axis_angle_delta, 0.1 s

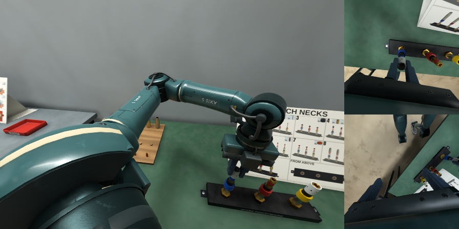R 300 -185 341, 0 0 -100, 0 100 0, 110. L 365 106 160, 0 0 -100, 58 -81 0, 20. Base. Head 50 32. Camera 87 68 488, 55 65 -53, 77 -64 0

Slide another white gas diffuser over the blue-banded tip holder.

right position: 0.0 0.0 0.0
left position: 0.0 0.0 -1.3; gripper: 0.9
base: 0.0 0.0 0.0
